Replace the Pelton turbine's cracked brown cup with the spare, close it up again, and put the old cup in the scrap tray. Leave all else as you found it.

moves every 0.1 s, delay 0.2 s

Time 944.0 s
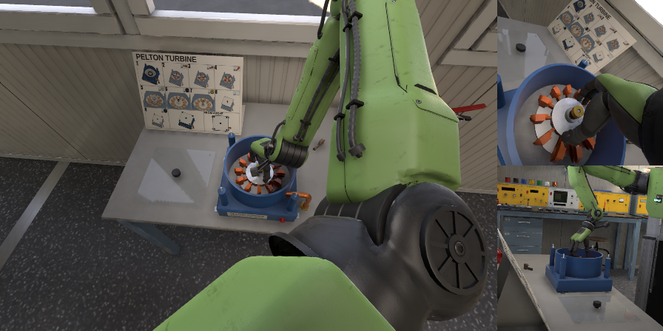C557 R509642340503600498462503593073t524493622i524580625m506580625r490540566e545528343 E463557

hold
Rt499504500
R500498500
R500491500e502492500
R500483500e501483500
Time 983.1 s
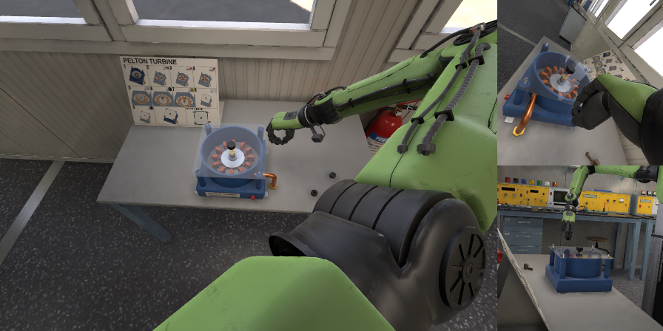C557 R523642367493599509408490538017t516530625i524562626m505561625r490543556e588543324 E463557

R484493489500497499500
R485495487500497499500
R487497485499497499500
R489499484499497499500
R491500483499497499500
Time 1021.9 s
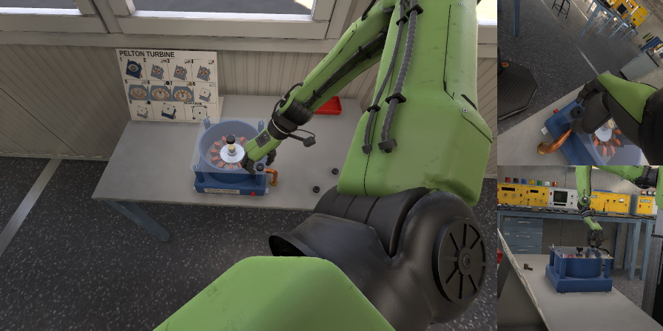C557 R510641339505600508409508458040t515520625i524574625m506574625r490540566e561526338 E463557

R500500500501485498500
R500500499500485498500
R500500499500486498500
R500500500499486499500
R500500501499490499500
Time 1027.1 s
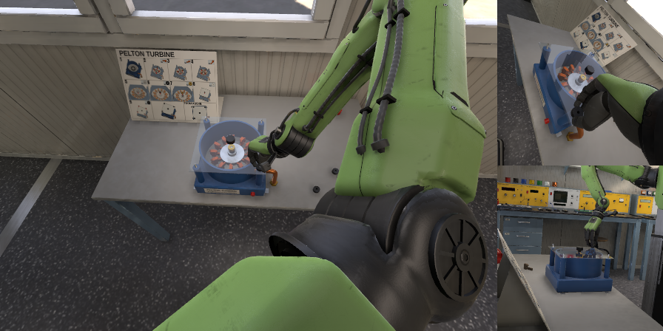C557 R508641340505600494446508584018t515529624i524562625m506561625r489543556e556528340 E463557

R499500499503510501500
R499500499
hold
hold
Rt502511497i499495499m500495498
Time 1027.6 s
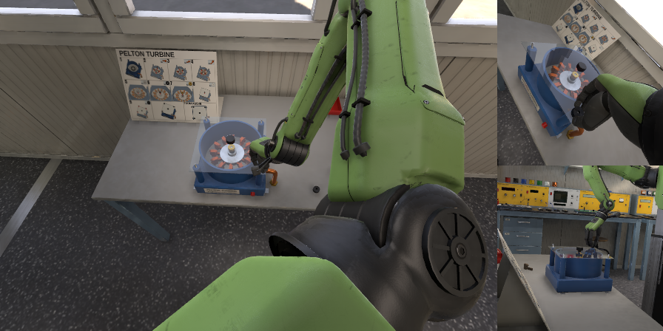C557 R508641340503600497459504591018t514530624i523562625m506561625r489543556e547528342 E463557

Rt500499500i500499500m500499500
R499500500500500500500t500498500i500501500m500501500
Rt500498500i500503500m500503500
Rt500497500i500504500m500504500
Rt501493500i500508500m500510500r500499502
Rt501492500i500508500m500510500r500499505
Rt501495500m500507500
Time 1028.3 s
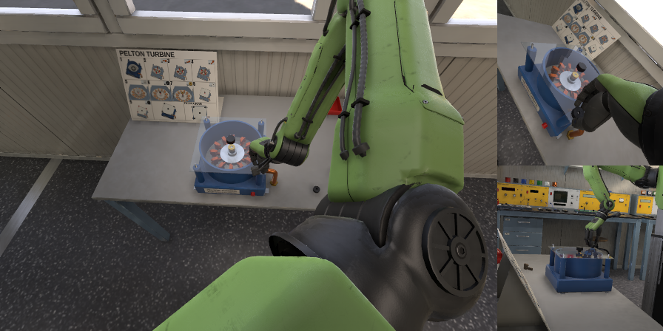C557 R508641340503600497459504591026t514525624i524566625m506565625r489543556e547528342 E463557

Ri500503500r501499506
Rr501499505
R500500500499497499500r500499504
R499499500498492499500
R499499500497488499500r500500501
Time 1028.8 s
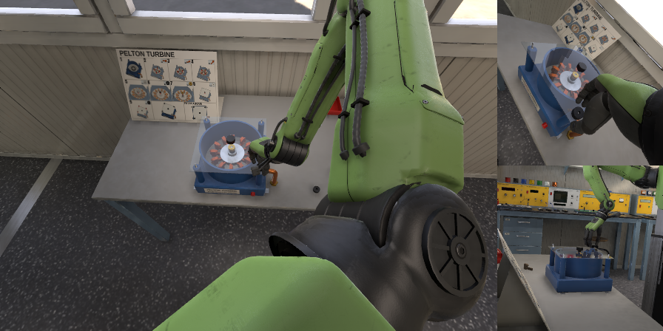C557 R508641340503600497458504591040t515519624i524574625m506574625r490541564e548528342 E463557

R500499500497486500500
R500500500497486501500
R500500501497485502500
R501500500498484503500
R501500500500484505500
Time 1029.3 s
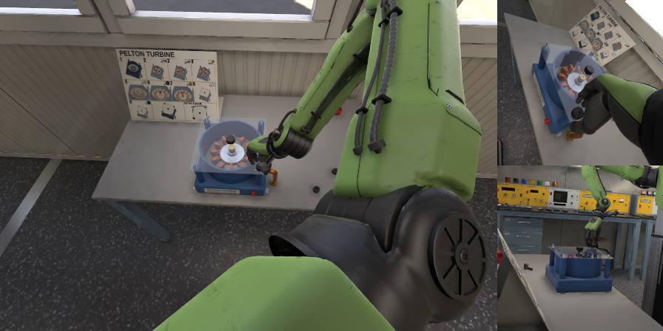C557 R508641340505600492439509579040t515519624i524574625m506574625r490541565e562529338 E463557

R501500499501484505500
R501500499503483504500
R500500499504482503500
R500501500505482501500
R500502500504482500500
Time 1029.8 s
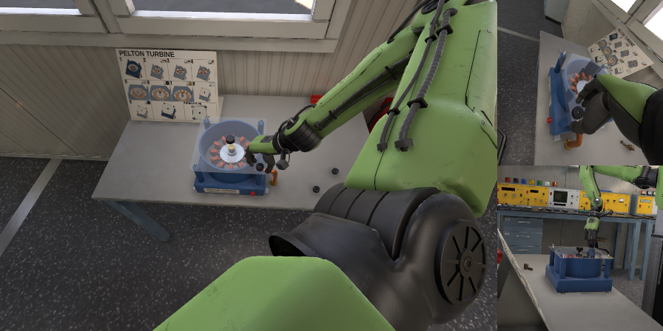C557 R509641340500600495418503557040t515519624i524574625m506574625r490541566e579536330 E463557

R499502499503482500500
R499501499501482500500
R500501500499482501500
R500500501498482501500
R500499500499481500500
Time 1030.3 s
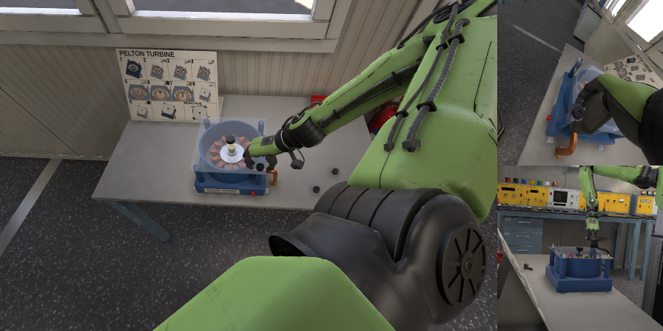C557 R509642339500600500404500526040t515519624i524574625m506574625r490541566e579536330 E463557

R500498500501481499500
R500498500503482498500
R500498499503482497500
R499498498503482497500
R499499499503482497500
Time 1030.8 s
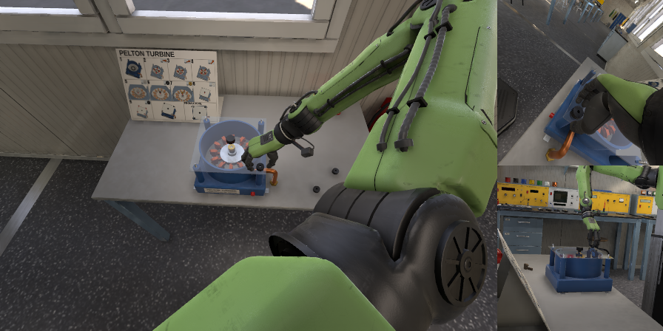C557 R509641339501600502400501493040t515519624i524574625m506574625r490541566e571531334 E463557

R499500500502483497500
R500500500502483497500
R500500500502483498500
R500499499501484498500
R499500499500484498500
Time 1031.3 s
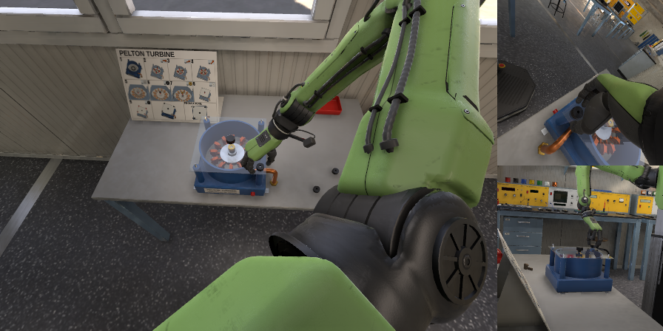C557 R510641339505600508408508461040t515519624i524574625m506574625r490541566e561526338 E463557

R499500500500485498500
R500501500500485498500
R500500500500486498500
R500500499500487499500
R500499500500490499500
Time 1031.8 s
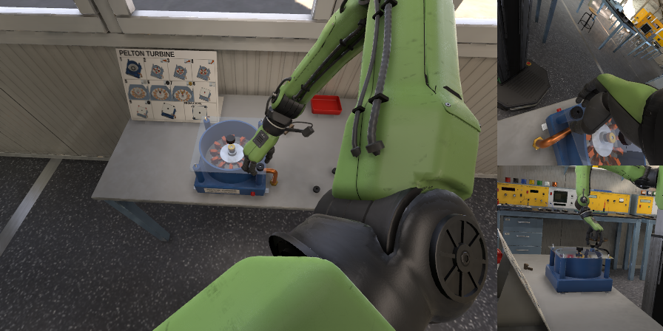C557 R510641339506599510423510437040t515519624i524574625m506574625r490541566e550524341 E463557

hold
hold
R500501500500500500500
Rt500505500i500495500m500495500
hold
